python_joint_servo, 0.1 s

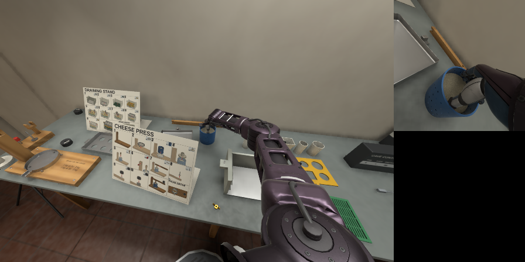R joints 68 49 -84 53 -117 41 -143, 624 -413 88, 0 0 -100, 94 -34 0, 70, tips 18 9 107, 17 92 103, 2 89 107, -11 87 103, -15 27 58. Torso joints 765. Base. Head -30 42. Camera 124 -45 643, 64 -37 -67, -50 -87 0
arm.servo_j([1.192, 0.861, -1.471, 0.932, -2.050, 0.710, -2.498])
arm.gripper.move(0.070)
arm.move_thumb(0.018, 0.009, 0.107)
arm.move_index(0.017, 0.092, 0.103)
arm.move_middle(0.002, 0.089, 0.107)
arm.move_ring(-0.011, 0.087, 0.103)
arm.move_little(-0.015, 0.027, 0.058)
torso.move(0.765)
base.move(0.000, 0.000, 0.000)
head.move(-0.525, 0.732)

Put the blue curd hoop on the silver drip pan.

arm.servo_j([1.210, 0.881, -1.469, 0.970, -2.059, 0.734, -2.482])
arm.gripper.move(0.081)
arm.move_thumb(0.025, -0.030, 0.093)
arm.move_index(0.019, 0.102, 0.097)
arm.move_middle(0.000, 0.103, 0.102)
arm.move_ring(-0.015, 0.100, 0.098)
